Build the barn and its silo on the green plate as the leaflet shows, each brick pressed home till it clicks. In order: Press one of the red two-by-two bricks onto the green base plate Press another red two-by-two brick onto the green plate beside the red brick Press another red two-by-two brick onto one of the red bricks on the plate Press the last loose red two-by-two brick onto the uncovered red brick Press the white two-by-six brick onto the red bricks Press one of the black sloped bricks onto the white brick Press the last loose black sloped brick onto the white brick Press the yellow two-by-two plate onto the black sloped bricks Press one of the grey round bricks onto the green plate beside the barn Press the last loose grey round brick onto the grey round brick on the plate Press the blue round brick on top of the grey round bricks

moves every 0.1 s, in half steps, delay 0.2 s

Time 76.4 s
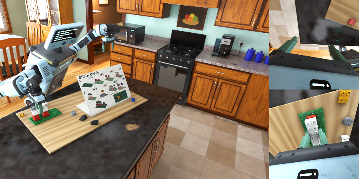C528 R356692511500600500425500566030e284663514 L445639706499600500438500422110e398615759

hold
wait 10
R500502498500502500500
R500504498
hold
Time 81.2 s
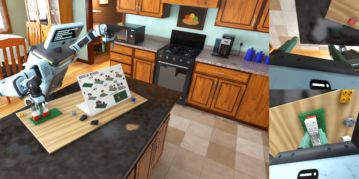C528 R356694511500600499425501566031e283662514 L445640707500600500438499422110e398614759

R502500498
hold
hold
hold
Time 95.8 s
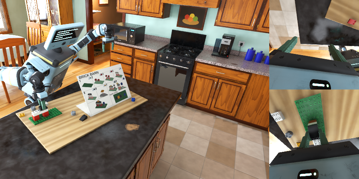C528 R360688515501600500575499434030e282631519 L445639706500600500438500422110e398615758

R500522500
R500522500
hold
R500512500
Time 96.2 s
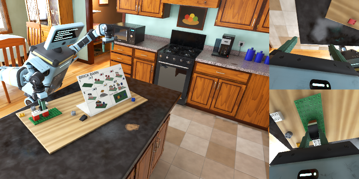C528 R360689515501600499575499434030e282631519 L445639707500600500438500422110e398615759

R500504500
R500502500
hold
hold
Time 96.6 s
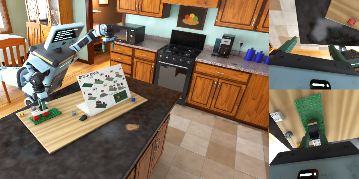C528 R360689515501600500575499434030e282631519 L446639706500600500438500422110e398615759

R500502500500502502523
hold
R500502500502500500500
hold
R500496500500500500500
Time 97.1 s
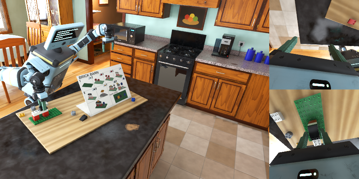C528 R360689515500600500574500433050e283631519 L445639706500600500438500422110e398615758

R504474498
R515450493500498500500
R542440486500496500500
R562444482500494502500e573536455
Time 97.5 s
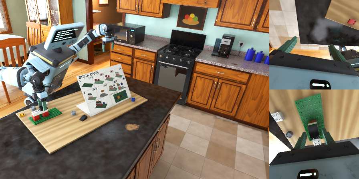C528 R360687515500600500575500433053e283631519 L445639706500600500438500422110e398615758

R555464487
R537486493500498500500
R524494498
R522492502500498500500
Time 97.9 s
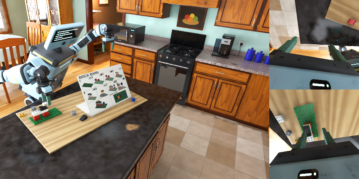C528 R370676512500600500577500436053e295636512 L446639706500600500438500422110e398614759

R524494502500498500500
R526496500500498500500
R526494498498498500500e537530487
R524494500500498500500e535518491
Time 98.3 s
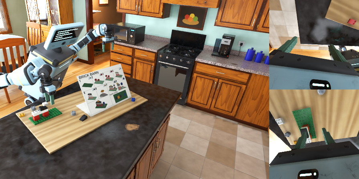C528 R376674512500600500578500437053e302642509 L445639706500600500438500422110e398615759

R528498501
R540502502500498500500
R548504505500496500500e522412520
R552506505500496498500e528424521
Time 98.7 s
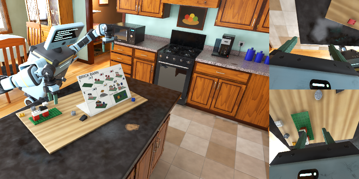C528 R381673512500600500578501438053e309643507 L445639706500600500438500422110e398614759

R560512504500496498500e544440518
R576524503500496498500
R590538503500494498500
R594544505500492498500
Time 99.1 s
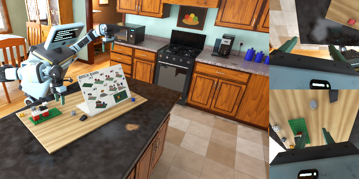C528 R393675513500600500580501440053e316626511 L445639706500600500438500422110e398615758

R592548507500492498500
R588548506498494498500
R576548505498494498500
R556546503
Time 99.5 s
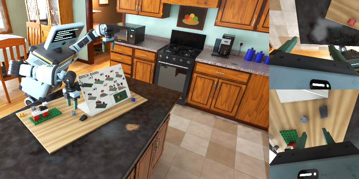C528 R412684514499600501583501444053e336620516 L446639706500600500438500422110e398615758

R536536503500498498500
R516518500
hold
hold
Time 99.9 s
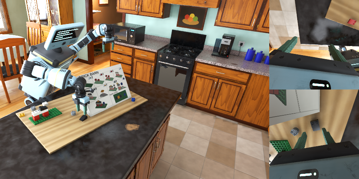C528 R425694516499600500585501447053e350621520 L446639706500600500438500422110e398615759

hold
hold
R502516502
R504530502
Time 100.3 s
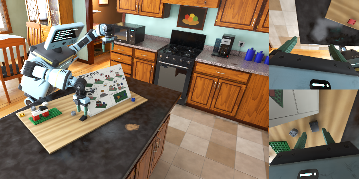C528 R426694515500600500585500447053e351621520 L445639706500600500438500422110e398615759

R504538502
R506538503
R504534502500498500500
R504522500
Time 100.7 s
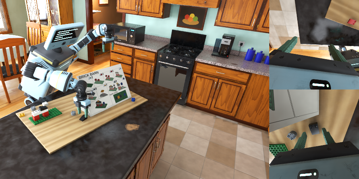C528 R426700516500600500585500447053e352623520 L446639706500600500438500422110e398615759

R502510500
hold
hold
R500500500500500500460
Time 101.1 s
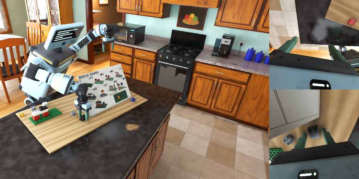C528 R427705516500600500585500448053e354625520 L446639706500600500438500422110e398615759

R500500500500500500460
R500500500500500500460
R500500500500500500466
hold
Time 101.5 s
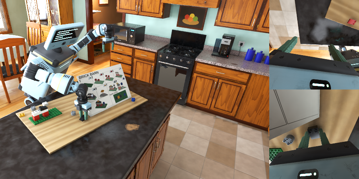C528 R427705516500600500585500448031e354625520 L446639706500600500438500422110e398615759

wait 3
R488476499500502500500
R472450497
R444440493500504500500
R417446486500506500500
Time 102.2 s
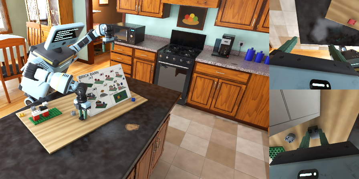C528 R426701516500600500585500447030e353624519 L446639706499600500438500422110e398615759

R401454485500506500500
R397464488500506502500
R406472491500506502500e404542473
R418476492500506502500e418562474
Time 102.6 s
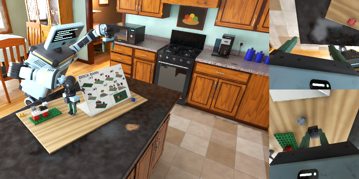C528 R407690513501600500583499444030e333622514 L445639706500600500438500422110e398615759

R428480493e434572478
R444486493500504504500e453560485
R459490492e473554489
R466490495500502502500e481552492
